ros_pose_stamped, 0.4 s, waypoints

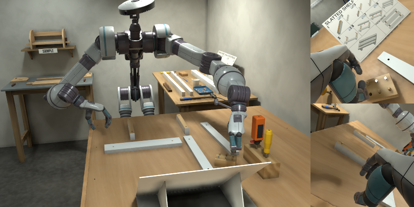R 590 -269 874, 0 14 -99, 1 99 14, 50, tips 22 22 153, 30 93 155, 6 93 154. L 1043 315 880, -1 0 -100, -95 32 1, 9, tips 24 -37 133, 26 -79 135, 9 -54 93. Base. Camera 2153 -199 1496, -94 15 -31, 16 99 -3
right_pose: {position: {x: 0.5905, y: -0.2685, z: 0.8741}, orientation: {x: -0.003, y: -0.997, z: -0.071, w: 0.001}}
right_gripper: {position: 0.0503}
right_thumb: {thumb_x: 0.0218, thumb_y: 0.0224, thumb_z: 0.1528}
right_index: {index_x: 0.0297, index_y: 0.0932, index_z: 0.1545}
right_middle: {middle_x: 0.0058, middle_y: 0.0930, middle_z: 0.1542}
left_pose: {position: {x: 1.0432, y: 0.3151, z: 0.8804}, orientation: {x: 0.583, y: -0.812, z: -0.001, w: 0.005}}
left_gripper: {position: 0.0086}
left_thumb: {thumb_x: 0.0242, thumb_y: -0.0375, thumb_z: 0.1331}
left_index: {index_x: 0.0262, index_y: -0.0789, index_z: 0.1351}
left_middle: {middle_x: 0.0087, middle_y: -0.0540, middle_z: 0.0932}
base: {forward: 0.0000, left: 0.0000, turn_left: 0.000}

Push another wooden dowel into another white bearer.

right_pose: {position: {x: 0.5903, y: -0.2684, z: 0.8742}, orientation: {x: -0.003, y: -0.997, z: -0.072, w: 0.000}}
right_gripper: {position: 0.0500}
right_thumb: {thumb_x: 0.0219, thumb_y: 0.0224, thumb_z: 0.1528}
right_index: {index_x: 0.0296, index_y: 0.0925, index_z: 0.1545}
right_middle: {middle_x: 0.0058, middle_y: 0.0928, middle_z: 0.1544}
left_pose: {position: {x: 1.0480, y: 0.3162, z: 0.8300}, orientation: {x: 0.584, y: -0.812, z: -0.002, w: 0.001}}
left_gripper: {position: 0.0088}
left_thumb: {thumb_x: 0.0243, thumb_y: -0.0375, thumb_z: 0.1331}
left_index: {index_x: 0.0262, index_y: -0.0789, index_z: 0.1350}
left_middle: {middle_x: 0.0087, middle_y: -0.0541, middle_z: 0.0934}
base: {forward: 0.0000, left: -0.0002, turn_left: 0.000}
